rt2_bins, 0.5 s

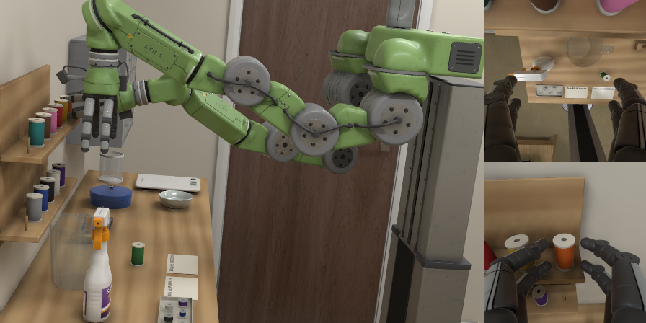R 777 -41 372, 97 0 -26, 0 -100 0, 42, tips 18 -29 147, 18 29 147, -18 29 147, -18 -29 146. L 682 198 345, 0 0 -100, 0 -100 0, 126, tips 18 74 147, 18 -74 147, -18 -74 147, -18 74 147. Camera 513 1652 645, -9 -97 -22, -99 7 9

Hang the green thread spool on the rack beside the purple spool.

0 98 128 129 128 128 128 170 128 128 128 128 128 128 128 128 128 128 128 128 128 128 128 128 128 128 0 128 128 128 128 128 128 128 128 128 128 128 128
